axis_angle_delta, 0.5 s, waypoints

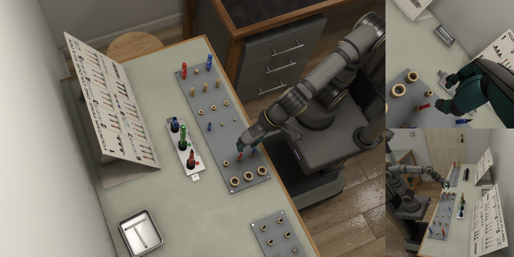R 407 98 991, 2 0 -100, 100 0 2, 14, tips 12 21 104, 12 58 105, 5 36 62. Base. Camera 776 476 2148, -19 -39 -90, -92 38 3

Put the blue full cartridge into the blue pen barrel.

position: -4.6 -1.3 -3.7; rotation: -0.21 0.98 -0.07 1.5; gripper: 1.4; thumb: 0.0 0.0 0.0; index: 0.1 -0.1 0.0; middle: 0.0 0.0 0.0
base: 0.0 0.0 0.0
